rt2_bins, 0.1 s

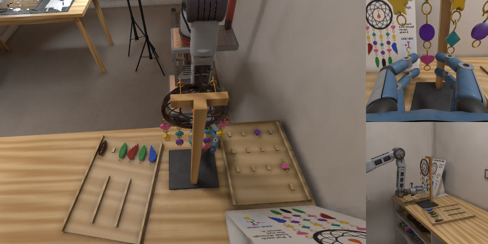R 866 -21 960, 100 0 0, 0 -100 1, 35, tips 18 -25 147, 18 25 146, -18 25 146, -18 -24 147. Base. Camera 1146 -105 1551, -56 1 -83, 6 100 -2

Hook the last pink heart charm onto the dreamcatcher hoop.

0 125 128 128 128 128 128 184 128 128 128 128 128 128 128 128 128 128 128 128 128 128 128
